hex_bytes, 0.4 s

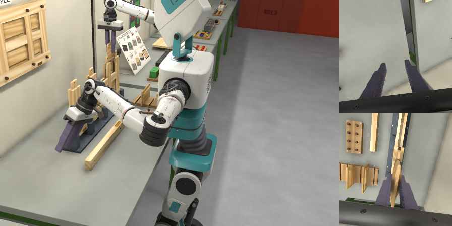R -292 585 1912, 0 100 0, -97 0 24, 17. L -352 725 1124, -45 88 -18, -32 -34 -88, 47. Base. Camera 939, 3 45 89, 100 -6 0

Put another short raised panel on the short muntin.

8027FE8AB800800800FFD800800800800800800A24800800800
